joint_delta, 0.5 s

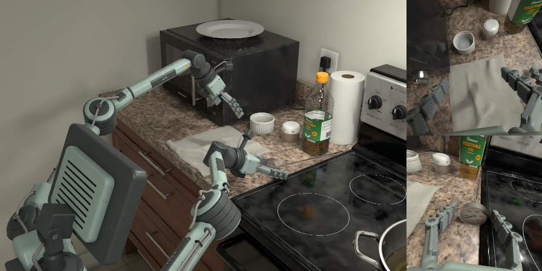R joints 109 -19 -117 47 -117 58 85, 795 191 20, 88 -2 -47, -2 -100 0, 82. L joints 123 34 -125 35 -60 69 -4, 802 434 126, 56 0 -83, 0 -100 0, 116. Torso joints 252. Camera -81 -768 804, 48 74 -46, 84 -55 -2

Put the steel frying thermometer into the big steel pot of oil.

R500501501501500499501437
